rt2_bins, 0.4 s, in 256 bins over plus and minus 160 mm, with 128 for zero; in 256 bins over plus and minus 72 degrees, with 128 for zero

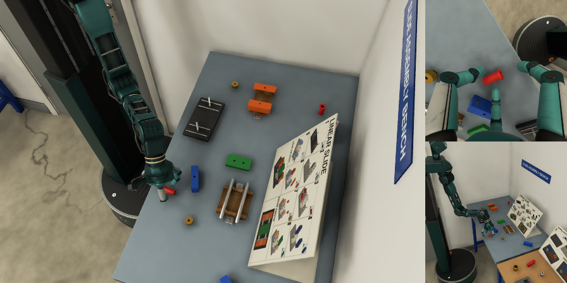R 411 -246 29, 0 0 -100, -58 82 0, 62, tips 0 -33 152, 45 26 153, -29 17 153. Base. Camera 867 -599 1128, -31 45 -84, 87 48 -6

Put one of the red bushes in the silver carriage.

0 128 128 121 129 127 128 147 128 128 128 128 128 128 128 128 128 128 128 128
